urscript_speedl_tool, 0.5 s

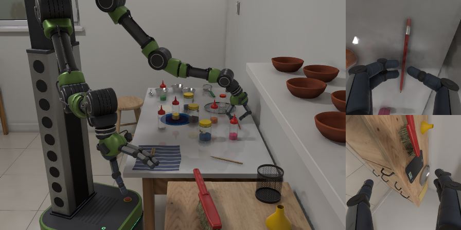R -106 541 885, 63 66 -41, 62 -75 -25, 126, tips 0 -75 146, 12 74 147, -12 74 147. L 323 714 1704, 0 100 0, 100 0 -2, 13, tips 0 15 129, 12 -16 131, -12 -15 130. Base. Camera 728, 0 37 93, 100 1 0

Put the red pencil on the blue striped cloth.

speedl(in_tool([0.000, 0.000, 0.000, 0.00, 0.00, 0.00]), a=5) # right
rq_move(0) # right
set_thumb([0.000, 0.000, 0.000]) # right
set_index([0.000, 0.000, 0.000]) # right
set_middle([0.000, 0.000, 0.000]) # right
speedl(in_tool([0.000, 0.002, 0.022, 0.00, 0.00, 0.00]), a=5) # left
rq_move(227) # left
set_thumb([0.000, 0.002, 0.001]) # left
set_index([0.000, 0.002, 0.000]) # left
set_middle([0.000, 0.000, 0.000]) # left
set_base([0.000, 0.000, 0.000])
